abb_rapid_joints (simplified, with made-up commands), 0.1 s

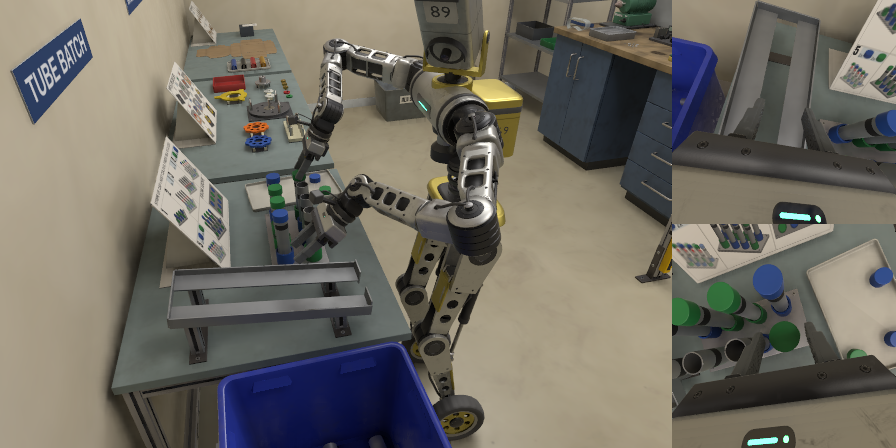R joints 102 41 -113 125 57 -72 93, 446 -136 1001, 50 -1 -86, -2 -100 0, 56. L joints 66 70 -84 130 24 -66 78, 476 266 1000, 76 5 -65, 6 -100 0, 53. Torso joints 471. Base. Camera 482 1165 1665, -9 -83 -55, -99 13 -4
T_ROB_R: MoveAbsJ [102.0,41.1,-112.6,124.7,57.4,-71.6,92.8], v10, fine, tool0;
T_ROB_R: g_MoveTo 56.2;
T_ROB_L: MoveAbsJ [66.3,69.9,-84.2,129.9,24.1,-65.7,78.5], v10, fine, tool0;
T_ROB_L: g_MoveTo 52.6;
Set_torso [470.7];
Set_base [0.0,0.0,0.0];

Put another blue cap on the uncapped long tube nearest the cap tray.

T_ROB_R: MoveAbsJ [103.3,41.7,-111.7,124.9,59.3,-72.1,91.7], v60, fine, tool0;
T_ROB_L: MoveAbsJ [66.2,69.9,-84.2,130.0,24.0,-65.7,78.5], v10, fine, tool0;
Set_base [0.1,0.0,0.0];
